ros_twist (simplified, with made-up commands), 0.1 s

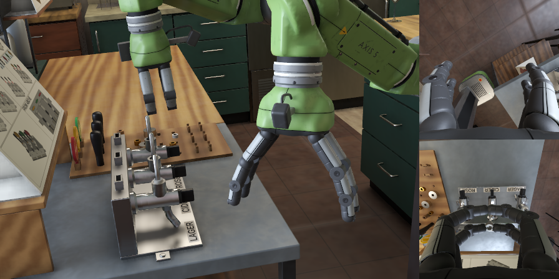R 561 34 202, -7 -1 -100, 0 100 -1, 0, tips 19 -7 130, 18 4 130, -18 13 129, -18 -13 129. L 422 361 168, 11 16 -98, 84 -54 0, 126, tips 18 74 147, 18 -74 147, -18 -74 147, -18 74 147. Base. Camera 607 924 501, -13 -92 -38, -98 17 -7

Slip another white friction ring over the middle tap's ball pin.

right_twist: {linear: {x: 0.010, y: 0.020, z: -0.059}, angular: {x: 0.00, y: 0.00, z: 0.00}}
right_gripper: {position: 0.000}
right_thumb: {thumb_x: 0.000, thumb_y: 0.000, thumb_z: 0.000}
right_index: {index_x: 0.000, index_y: 0.000, index_z: 0.000}
right_middle: {middle_x: 0.000, middle_y: 0.000, middle_z: 0.000}
right_ring: {ring_x: 0.000, ring_y: 0.000, ring_z: 0.000}
left_twist: {linear: {x: 0.000, y: 0.000, z: 0.000}, angular: {x: 0.00, y: 0.00, z: 0.00}}
left_gripper: {position: 0.126}
left_thumb: {thumb_x: 0.000, thumb_y: 0.000, thumb_z: 0.000}
left_index: {index_x: 0.000, index_y: 0.000, index_z: 0.000}
left_middle: {middle_x: 0.000, middle_y: 0.000, middle_z: 0.000}
left_ring: {ring_x: 0.000, ring_y: 0.000, ring_z: 0.000}
cmd_vel: {linear: {x: 0.000, y: 0.000}, angular: {z: 0.00}}
